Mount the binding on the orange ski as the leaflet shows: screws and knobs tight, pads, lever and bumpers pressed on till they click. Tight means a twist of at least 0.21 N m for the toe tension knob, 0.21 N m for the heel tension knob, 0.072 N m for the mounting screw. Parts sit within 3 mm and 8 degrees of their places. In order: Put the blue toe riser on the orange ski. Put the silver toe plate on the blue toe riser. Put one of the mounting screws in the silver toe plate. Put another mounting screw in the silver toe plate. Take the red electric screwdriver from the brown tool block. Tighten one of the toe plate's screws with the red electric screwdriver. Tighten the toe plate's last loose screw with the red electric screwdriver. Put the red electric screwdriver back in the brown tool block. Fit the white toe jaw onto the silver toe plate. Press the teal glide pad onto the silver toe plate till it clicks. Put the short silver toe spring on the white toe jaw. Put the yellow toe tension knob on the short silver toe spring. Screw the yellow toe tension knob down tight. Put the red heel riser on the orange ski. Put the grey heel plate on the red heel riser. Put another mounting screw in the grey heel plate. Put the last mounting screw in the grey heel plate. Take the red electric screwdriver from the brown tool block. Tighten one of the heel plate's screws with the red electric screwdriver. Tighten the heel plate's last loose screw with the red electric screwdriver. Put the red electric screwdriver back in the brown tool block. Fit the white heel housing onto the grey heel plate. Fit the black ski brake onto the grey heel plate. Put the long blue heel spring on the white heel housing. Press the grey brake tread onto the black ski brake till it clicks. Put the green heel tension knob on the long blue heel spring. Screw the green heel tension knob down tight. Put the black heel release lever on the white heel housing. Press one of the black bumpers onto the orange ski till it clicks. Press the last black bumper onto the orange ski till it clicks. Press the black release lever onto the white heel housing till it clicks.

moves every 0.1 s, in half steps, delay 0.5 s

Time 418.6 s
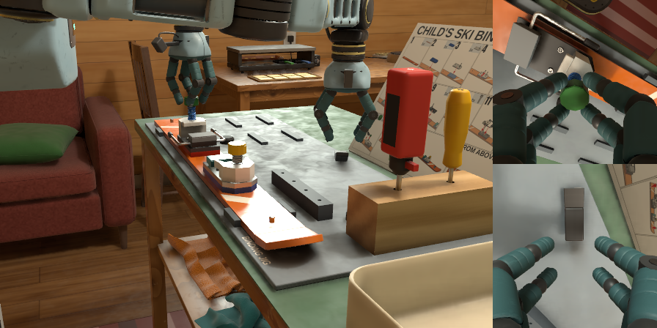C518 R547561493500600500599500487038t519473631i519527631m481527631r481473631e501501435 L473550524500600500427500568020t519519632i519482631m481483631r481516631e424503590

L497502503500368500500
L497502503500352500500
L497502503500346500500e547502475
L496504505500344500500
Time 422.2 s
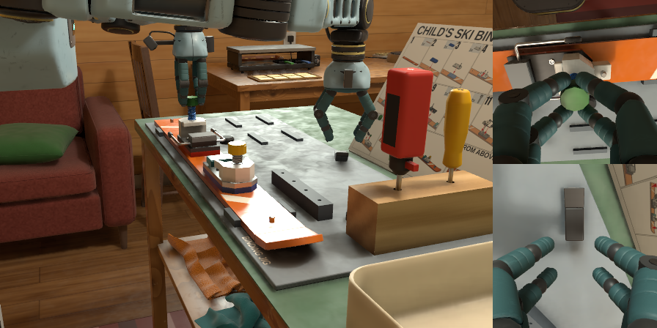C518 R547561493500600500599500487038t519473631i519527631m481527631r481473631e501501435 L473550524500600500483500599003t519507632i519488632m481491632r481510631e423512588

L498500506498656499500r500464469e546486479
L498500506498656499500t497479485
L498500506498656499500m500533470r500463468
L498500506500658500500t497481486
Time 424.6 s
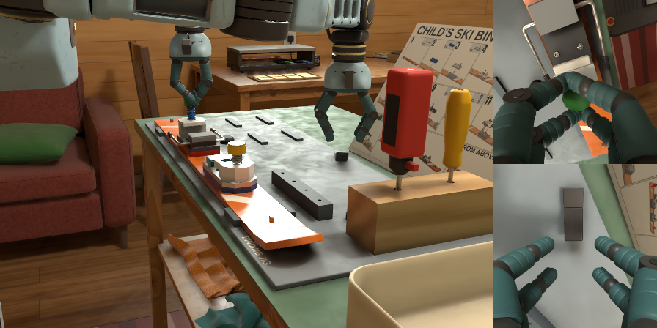C518 R547561493500600500599500487038t519473631i519527631m481527631r481473631e501501435 L473551524500600500400500510000t521497626i519493631m481502626r481508631e424502590

L499504504t499503500i500498500m500496500r500503500
Lt499498500m500501500
Lm500504500r500499500
L497502503498486499500t500498500m500503500
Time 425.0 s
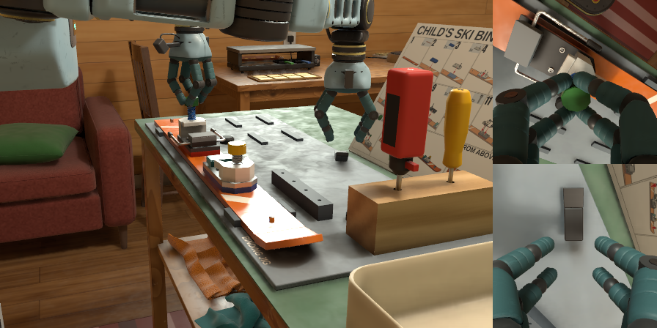C518 R547561493500600500599500487038t519473631i519527631m481527631r481473631e501501435 L473550524500600500426500567013t520514630i519485630m481487630r481514631e424502590

L497502503498444499500
L497502503500400500500
L499504504500368500500
L499502504500352500500e547502477
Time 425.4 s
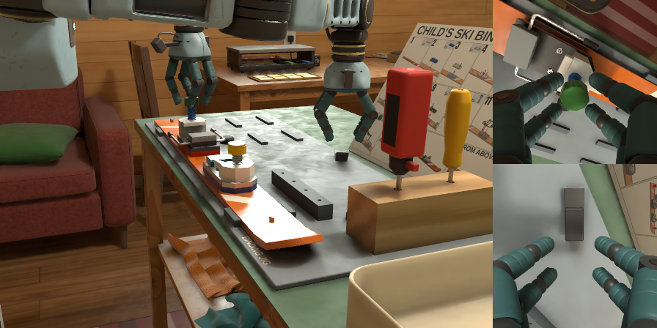C518 R547561493500600500599500487038t519473631i519527631m481527631r481473631e501501435 L473550524500600500427500569022t519520631i519482631m481479631r481519631e424502590

L499502504498346499500
L497502503498344499500
L497502503498344499500
L497502503500344500500
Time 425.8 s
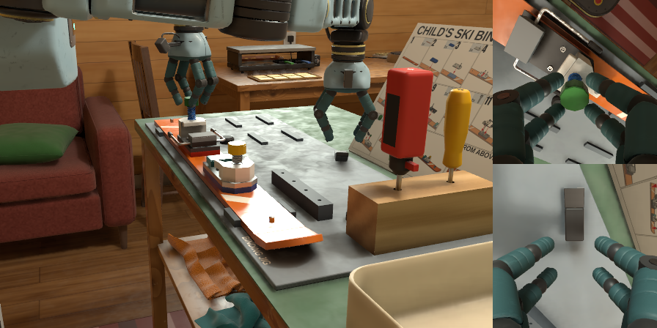C518 R547561493500600500599500487038t519473631i519527631m481527631r481473631e501501435 L472550524500600500414500551020t519518631i519482631m481482631r481518631e424502590

L497504503500344500500
L497504503500344500500
L499504504500344500500
L499502504500344500500
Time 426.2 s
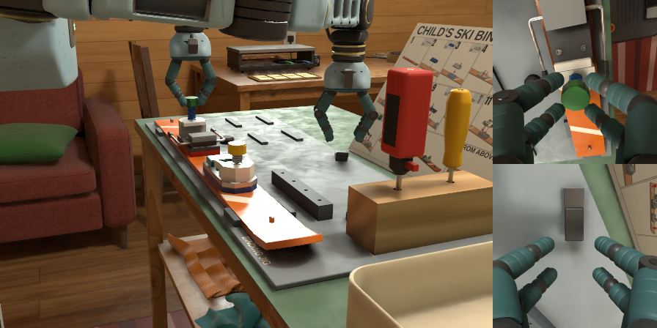C518 R547561493500600500599500487038t519473631i519527631m481527631r481473631e501501435 L473550524500600500407500464020t519518631i519482631m481482631r481518631e424503590

L497502503500344500500e544504478
L497502503500344500500
L497502503500344500500
L497504503500342500500
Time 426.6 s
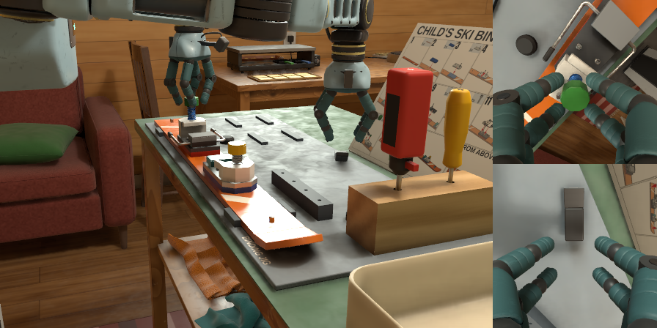C518 R547561493500600500599500487038t519473631i519527631m481527631r481473631e501501435 L473550524500600500465500407020t519518631i519482631m481482631r481518631e424504590

L497504503500342500500
L499504504500342500500
L499502504500344500500
L499502504500344500500
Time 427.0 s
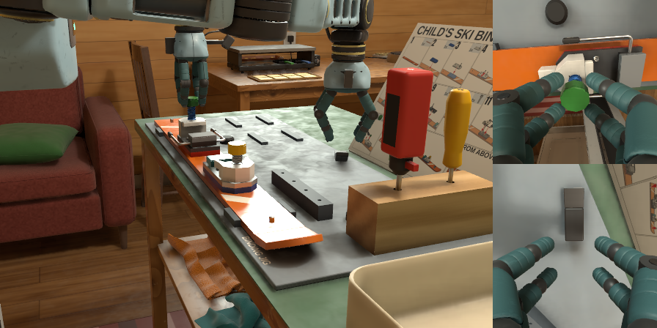C518 R547561493500600500599500487038t519473631i519527631m481527631r481473631e501501435 L473550524500600500546500411020t519518631i519482631m481482631r481518631e424505590

L497502503500344500500
L497504503500344500500
L497504503500344500500e545508476
L497502503500344500500
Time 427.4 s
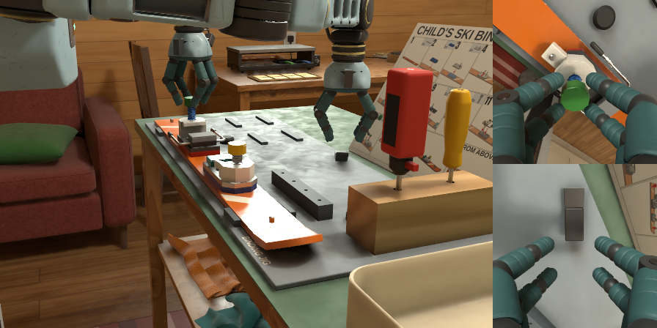C518 R547561493500600500599500487038t519473631i519527631m481527631r481473631e501501435 L473551524500600500597500475020t519518631i519482631m481482631r481518631e424506589

L496502505500344500500
L498502506498344499500t500495500i500504500m500506500r500495500
L498504506498342499500
L499504504498356499500t500495500i500504500m500506500r500495500e543530469
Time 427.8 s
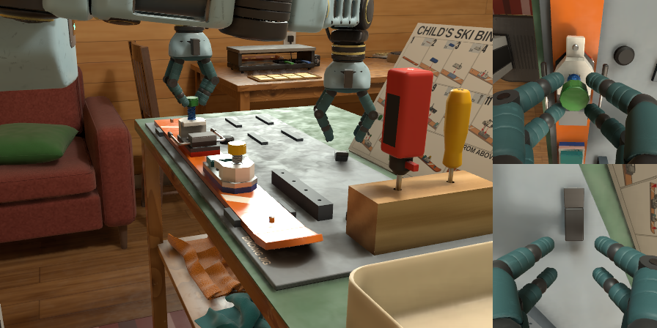C518 R547561493500600500599500487038t519473631i519527631m481527631r481473631e501501435 L473550524500600500584500555020t519518631i519482631m481482631r481518631e424508589

L497504503500398500500t500495500i500504500m500506500r500495500
L497504503500458500500t500495500i500504500m500506500r500495500
L497504503500532500500t500495500i500504500m500506500r500495500
L497502503498592499500t500499500i500499500m500501499r500495500
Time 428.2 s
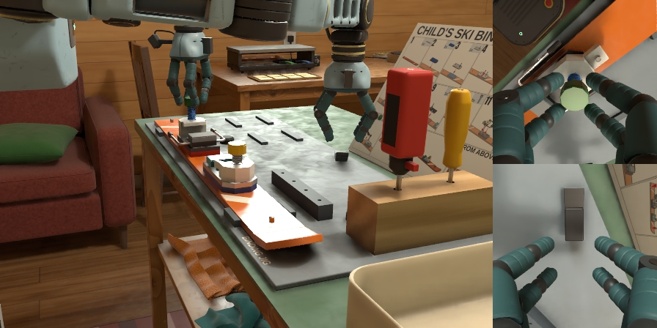C518 R547561493500600500599500487038t519473631i519527631m481527631r481473631e501501435 L473550524500600500526500597019t519517631i519482631m481482631r481518631e424509589

L497504503498630499500t500497499i500504499m500505498r500496499
L497504503500648500500t500486493i500523489m500522488r500479489
L497502503500654500500t500475485i500537475m500536474r500465474
L497502503500656500500t500472481i500540468m500540466r500460466
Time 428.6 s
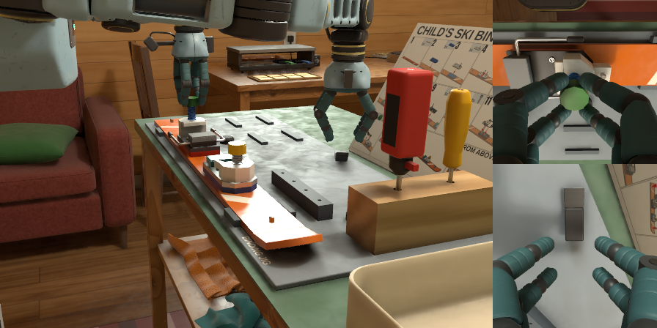C518 R547561493500600500599500487038t519473631i519527631m481527631r481473631e501501435 L473550524500600500466500594008t519511631i519487631m481489632r481512631e424512588

L496498505500656500500r500464469
L498498506500656500500t498479485i500536470m500535469
L498498506500656500500r500463468
L498500506500656500500r500462467
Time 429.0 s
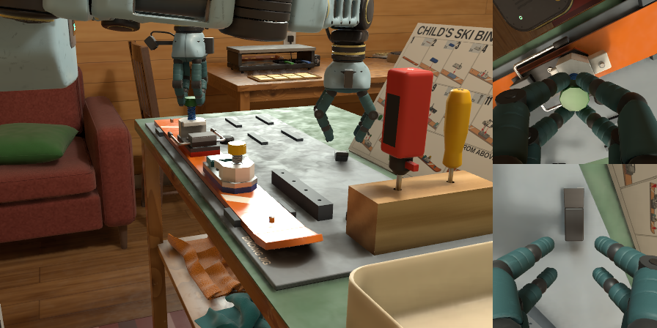C518 R547561493500600500599500487038t519473631i519527631m481527631r481473631e501501435 L473551524500600500531500595000t519505630i519492630m481496630r481505630e423511588

L498500506500656500500i500537469
L498500506500656500500r500461466
L500500506500656500500
L500500506498656499500i500538468
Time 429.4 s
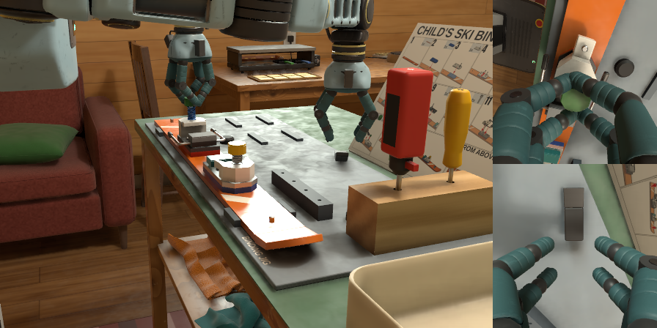C518 R547561493500600500599500487038t519473631i519527631m481527631r481473631e501501435 L472551524500600500586500550000t521501627i519494629m481499628r481505630e423509589

L500500506498656499500
L501500504498656499500i500539467r500460465
L501500504498658499500
L501500504500658500500
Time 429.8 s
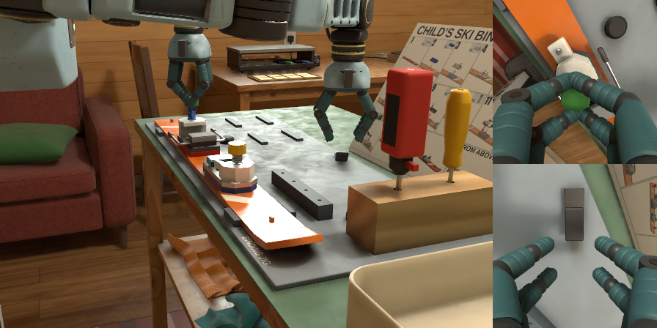C518 R547561493500600500599500487038t519473631i519527631m481527631r481473631e501501435 L472551524499600500592501460000t521500627i519493630m481501628r481506631e424508589

L501500502498658499500r500459464
L499500502498656499500
L499500502498656499500r500458463
L499500502498656499500
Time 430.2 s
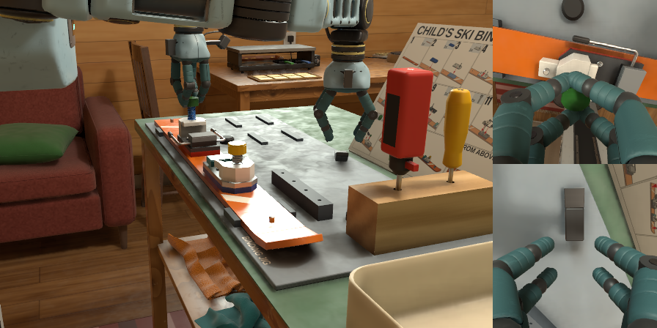C518 R547561493500600500599500487038t519473631i519527631m481527631r481473631e501501435 L472551524500600500542500409000t521500627i519492630m481501628r481507631e424507589

L498500501500656500500e549486477
L498500501500658500500
L498500501500658500500
L498500501500658500500t497480486i500538468m500532472r500459465
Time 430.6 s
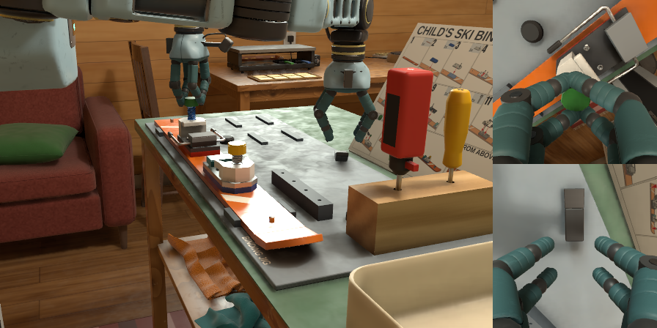C518 R547561493500600500599500487038t519473631i519527631m481527631r481473631e501501435 L472551524500600500460500408000t521500627i519492630m481501628r481508632e424506589

L497500503498656499500t498490493i500527481m500520485r500471479
L495500503500642500500t498507501i500505496m500497499r500494494
L495500503500602500500t498518505i500489501m500482504r500509499
Lt498518505i500489501m500481504
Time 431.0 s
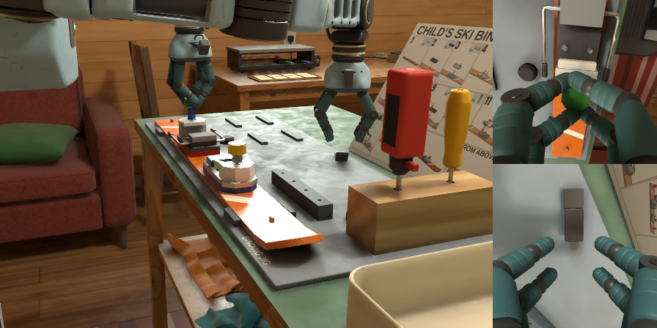C518 R547561493500600500599500487038t519473631i519527631m481527631r481473631e501501435 L473551524500600500402500479000t521500627i519492630m481501627r481508632e424504590

Lt498517504i500487502m500480504r500512502
Lt499508502i500491502m500486502r500508501
Lt499502500i500497500m500495500r500503500
Lt500499500m500501500
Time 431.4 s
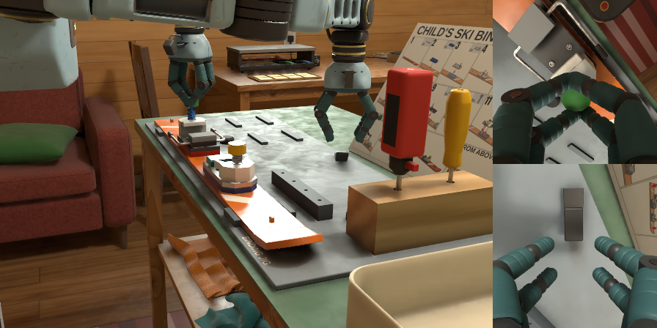C518 R547561493500600500599500487038t519473631i519527631m481527631r481473631e501501435 L473551524500600500417500555000t521502627i519494629m481499627r481507630e424503590

L499502504499486502500i500501500
L499502504500444500500t500498500m500503500
L497502503500400500500t500499500
L497502503498368499500
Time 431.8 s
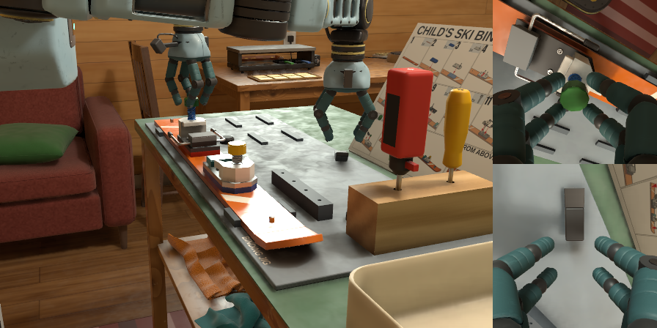C518 R547561493500600500599500487038t519473631i519527631m481527631r481473631e501501435 L472551524500600500427500568021t519520631i519482631m481480631r481518631e424503590

L497504503498352499500
L496504505498346499500
L498502506500344500500
L499502504500344500500e547504475
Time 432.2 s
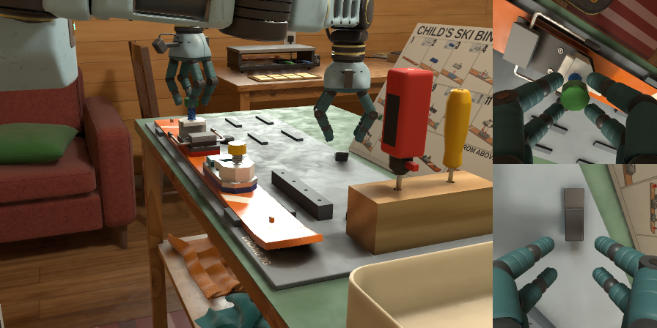C518 R547561493500600500599500487038t519473631i519527631m481527631r481473631e501501435 L473551524500600500422500563021t519519631i519481631m481481631r481518631e424503590

L497502503500344500500
L497502503500344500500
L497504503500344500500
L497504503501344498500
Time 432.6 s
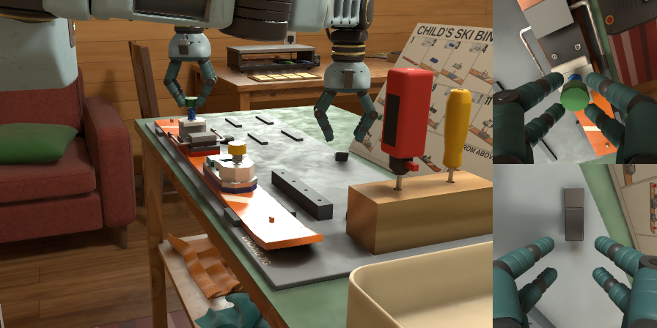C518 R547561493500600500599500487038t519473631i519527631m481527631r481473631e501501435 L473551524500600500400500494020t519518631i519482631m481482631r481518631e424504590

L499502504501344498500
L499502504501344498500
L497502503498342499500
L497504503498342499500
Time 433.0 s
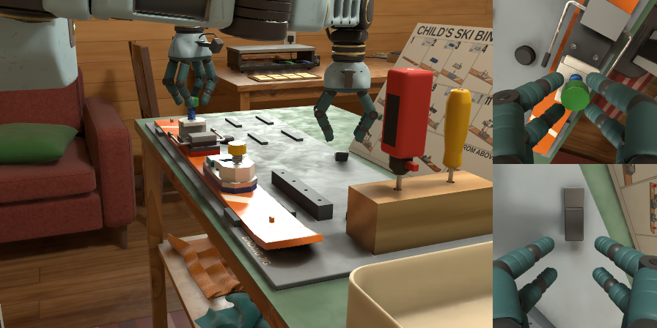C518 R547561493500600500599500487038t519473631i519527631m481527631r481473631e501501435 L473551524500600500437500422020t519518631i519482631m481482631r481518631e424505590

L497504503500344500500
L497504503500344500500e548508473
L499502504500344500500
L499502504500344500500
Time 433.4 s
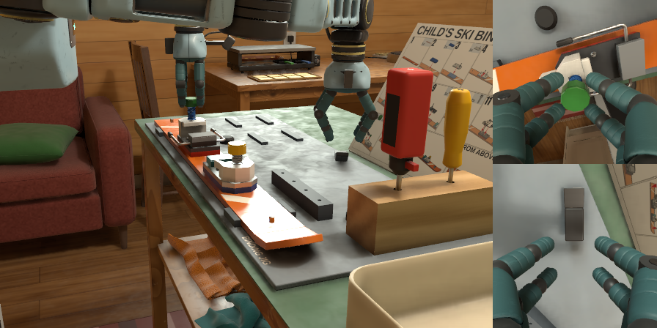C518 R547561493500600500599500487038t519473631i519527631m481527631r481473631e501501435 L473551524500600500516500401020t519518631i519482631m481482631r481518631e424506589

L497502503500344500500
L497504503500344500500
L497504503498342499500
L499504504498342499500
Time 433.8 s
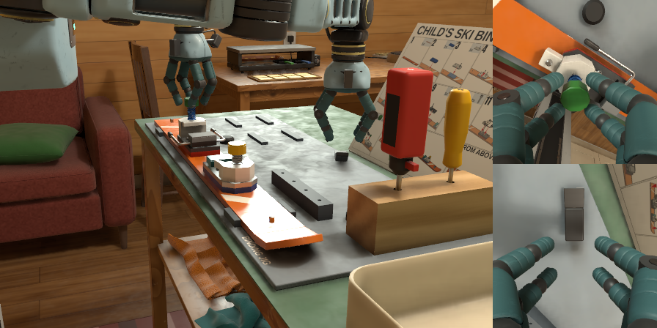C518 R547561493500600500599500487038t519473631i519527631m481527631r481473631e501501435 L473551524500600500584500446020t519518631i519482631m481482631r481518631e424508589

L497502503498342499500
L497504503500344500500
L497502503500344500500t500495500i500505500m500505500r500496500
L497504503500344500500
